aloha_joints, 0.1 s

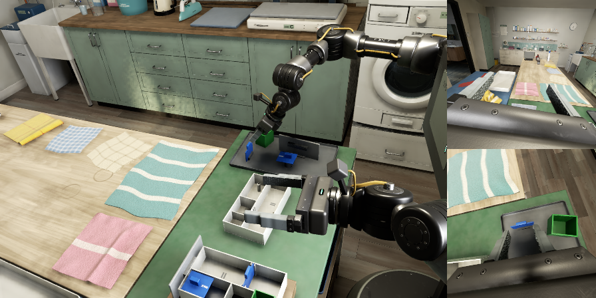R joints 91 26 -99 92 -71 -33 -18, 671 -207 979, 57 -9 -82, -16 -99 0, 48. L joints 6 92 15 142 -35 -42 -72, 516 413 1300, 100 -6 -7, -7 -98 -18, 110. Torso joints 778. Base. Camera 407 858 1769, 28 -74 -61, -96 -27 -11
[0.112, 1.608, 0.261, 2.470, -0.605, -0.727, -1.263, 1.00, 1.585, 0.448, -1.736, 1.598, -1.233, -0.578, -0.316, 0.43, 0.778, 0.000, 0.000, 0.000]

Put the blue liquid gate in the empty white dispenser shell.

[0.110, 1.609, 0.260, 2.470, -0.602, -0.727, -1.263, 1.00, 1.579, 0.447, -1.738, 1.582, -1.218, -0.579, -0.334, 0.43, 0.778, 0.000, 0.000, 0.000]
